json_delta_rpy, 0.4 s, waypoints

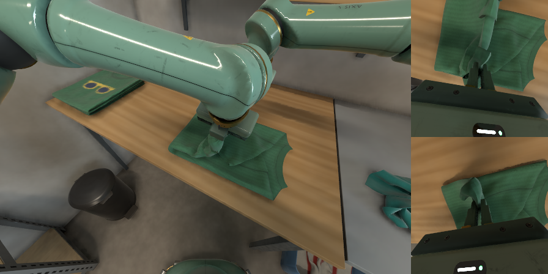R 612 -118 141, 24 4 -97, -46 -88 -14, 8. L 476 -49 138, 43 -7 -90, -43 -89 -14, 8. Base. Head 0 50. Camera 224 -1 415, 64 0 -77, 0 -100 0

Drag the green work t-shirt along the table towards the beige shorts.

{"right": {"position": {"x": 0.7, "y": 1.1, "z": 0.3}, "rotation": {"roll": -0.1, "pitch": 0.0, "yaw": 0.0}}, "left": {"position": {"x": 0.2, "y": 0.9, "z": -1.1}, "rotation": {"roll": -0.1, "pitch": 0.0, "yaw": 0.0}}, "base": {"forward": -7.0, "left": -14.6, "turn_left": 0.0}}
